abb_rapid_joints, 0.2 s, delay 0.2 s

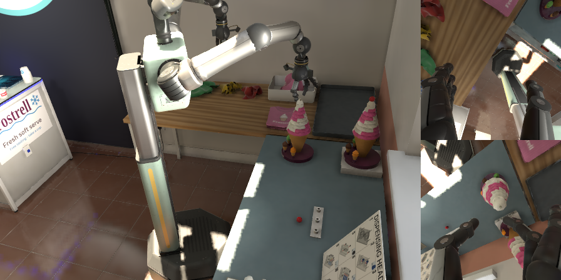R joints 116 6 -123 69 -72 33 114, 634 -69 1139, 2 -1 -100, 80 60 1, 44, tips 0 -31 145, 23 100 131, 0 30 147, -23 101 130. L joints 168 60 -139 136 -84 39 -118, 347 323 1244, 0 0 -100, 0 -100 0, 126, tips 0 76 145, 23 -74 147, 0 -74 147, -23 -74 147. Torso joints 841. Base. Camera 98 -1479 1902, 6 83 -55, 99 -13 -10
T_ROB_R: MoveAbsJ [115.7,5.9,-122.5,68.5,-71.5,33.3,114.3], vmax, fine, tool0;
T_ROB_R: g_MoveTo 43.6;
T_ROB_R: Set_thumb [0.0,-31.5,145.1];
T_ROB_R: Set_index [23.0,100.2,131.0];
T_ROB_R: Set_middle [0.0,29.8,146.6];
T_ROB_R: Set_ring [-23.0,101.2,130.4];
T_ROB_L: MoveAbsJ [168.2,59.6,-138.9,136.1,-84.1,39.3,-117.5], vmax, fine, tool0;
T_ROB_L: g_MoveTo 126.1;
T_ROB_L: Set_thumb [0.0,75.7,144.9];
T_ROB_L: Set_index [23.0,-74.1,146.5];
T_ROB_L: Set_middle [0.0,-74.1,146.5];
T_ROB_L: Set_ring [-23.0,-74.1,146.5];
Set_torso [841.5];
Set_base [0.0,0.0,0.0];

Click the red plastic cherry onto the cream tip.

T_ROB_R: MoveAbsJ [118.1,20.0,-123.8,88.5,-69.5,21.9,115.5], vmax, fine, tool0;
T_ROB_R: g_MoveTo 44.5;
T_ROB_R: Set_thumb [0.0,-32.6,145.1];
T_ROB_R: Set_index [23.0,102.2,129.0];
T_ROB_R: Set_middle [0.0,30.7,146.6];
T_ROB_R: Set_ring [-23.0,102.3,129.7];
T_ROB_L: MoveAbsJ [168.2,59.7,-139.0,136.0,-84.2,39.1,-117.8], vmax, fine, tool0;
Set_base [-0.1,0.1,0.0];
